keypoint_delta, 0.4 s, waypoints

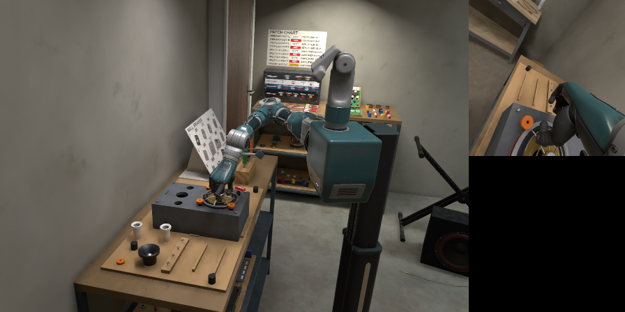R -22 662 1227, -6 100 -1, -47 -4 -88, 24, tips 17 19 107, 16 74 108, 7 44 74, -10 40 66, -22 40 59. Base. Camera 836, 1 37 93, 100 -2 0

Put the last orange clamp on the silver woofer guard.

R368537426496499506489501521t500500500i500500500m500500500r500500500l500500500 B500500500
